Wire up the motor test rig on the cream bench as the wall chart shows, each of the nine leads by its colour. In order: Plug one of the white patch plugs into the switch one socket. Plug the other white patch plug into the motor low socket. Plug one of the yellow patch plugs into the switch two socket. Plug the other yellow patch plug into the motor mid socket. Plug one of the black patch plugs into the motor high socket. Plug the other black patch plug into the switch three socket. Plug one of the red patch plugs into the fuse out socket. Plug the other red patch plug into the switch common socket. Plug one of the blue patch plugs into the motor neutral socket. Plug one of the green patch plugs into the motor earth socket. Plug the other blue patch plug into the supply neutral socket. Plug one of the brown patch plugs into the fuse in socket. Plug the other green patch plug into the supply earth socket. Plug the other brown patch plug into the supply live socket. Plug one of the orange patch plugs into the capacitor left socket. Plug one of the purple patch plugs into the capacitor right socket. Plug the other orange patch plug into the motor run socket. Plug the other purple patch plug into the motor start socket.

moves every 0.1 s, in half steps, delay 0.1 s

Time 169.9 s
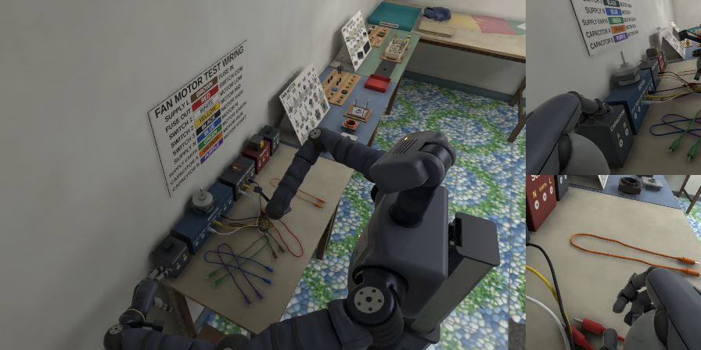C545 R515784485468591527566501575010t518529607i518565608m507543574r490540566l479539559e557699500 L431753378536580548513547413096t515512623i521394624m504394625r487393622l472396602e488712318

R491514505499500501500
R494514506
R493516507499500501500
R493516507499500501500
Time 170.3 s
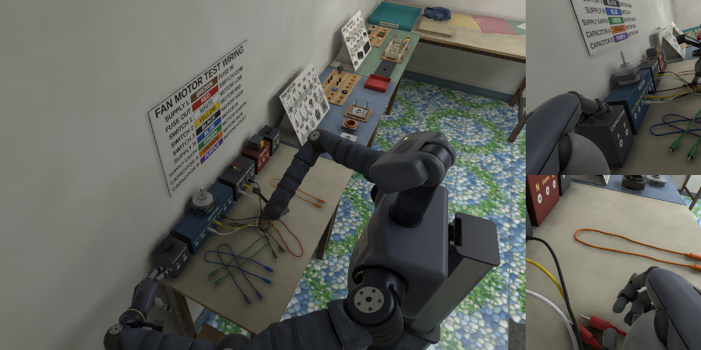C545 R513787486467591527566502575010t518529607i518565608m507543574r490540566l479539559e557701500 L431753378536580548513547413096t515512623i521394624m504394625r487393622l472396602e488712318

R494514506499500501500
R497508503
R499502501
hold
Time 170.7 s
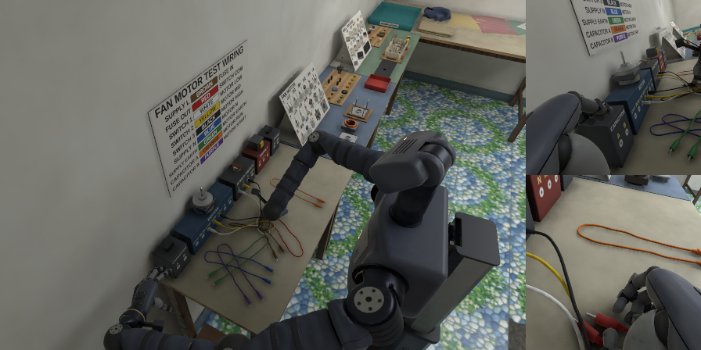C545 R512790487467591526566503575010t518529607i518565608m507543574r490540566l479539559e557702499 L431753378536580548513547413096t515512623i521394624m504394625r487393622l472396602e488712318

hold
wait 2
R500502500
R501504499
R501504499
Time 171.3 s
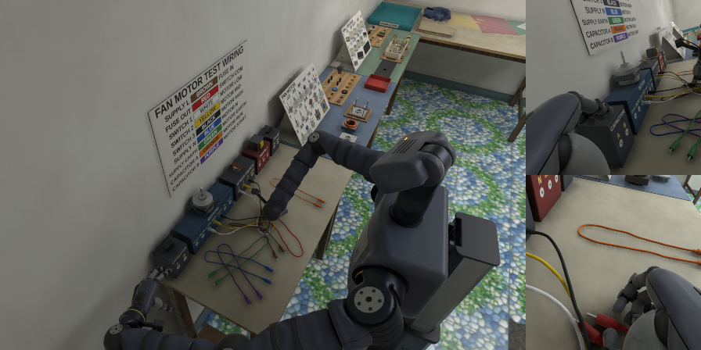C545 R511790487467591526566503575010t518529607i518565608m507543574r490540566l479539559e557702499 L431753378536580548513547413096t515512623i521394624m504394625r487393622l472396602e488712318

R500504500
R500506500
R500506500
R500504500
